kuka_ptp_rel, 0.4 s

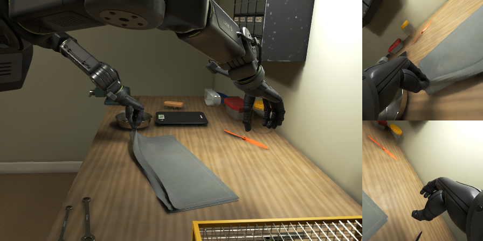R joints 31 101 -49 107 69 -39 42, 445 -526 198, 2 0 -100, 95 -31 2, 44, tips 13 11 104, 18 68 105, 3 67 105, -11 68 102, -23 69 92. L joints 82 17 -115 98 35 -51 83, 503 -41 64, 1 0 -100, -90 44 -1, 0, tips 11 -32 104, 17 -38 104, 3 -41 106, -10 -39 103, -23 -40 92. Torso joints 823. Camera -202 -826 426, 74 60 -31, 64 -77 3

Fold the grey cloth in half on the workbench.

R: GRIP(43.9)
L: PTP_REL {A1 -3.80, A2 0.96, A3 -1.67, A4 -1.35, A5 -5.50, A6 1.97, A7 2.06}
